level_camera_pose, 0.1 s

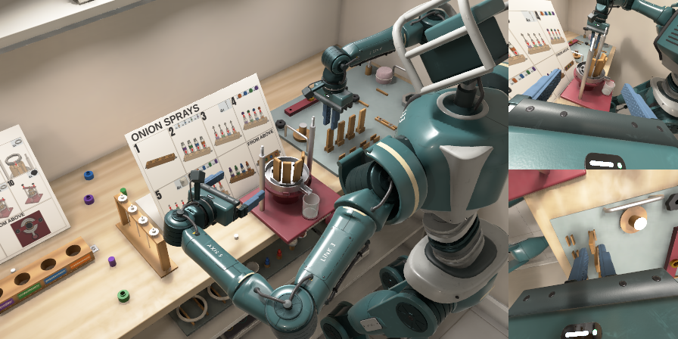R 197 940 1243, 0 100 0, -64 0 77, 20. L -59 854 893, 57 21 79, 81 0 -58, 109. Base. Camera 1057, -2 67 74, 100 3 0
R549735561500600500436500577020 L485713473557521579581500442109 B500500500

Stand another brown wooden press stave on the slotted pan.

R549740561500600500436500577020
